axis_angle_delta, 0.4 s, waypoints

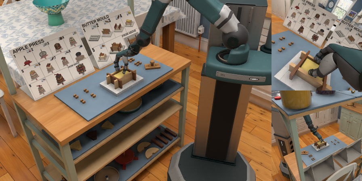R 17 -574 111, 25 -14 -96, -47 -89 1, 36, tips 15 18 125, 21 70 126, 4 69 126. Base. Camera 1298 -49 961, -77 -26 -59, -30 95 -4

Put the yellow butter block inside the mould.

position: 0.4 0.1 0.0; rotation: -0.21 -0.86 0.46 0.1; gripper: 1.8; thumb: 0.0 0.9 0.0; index: 0.0 -1.0 0.0; middle: 0.0 -1.0 0.0
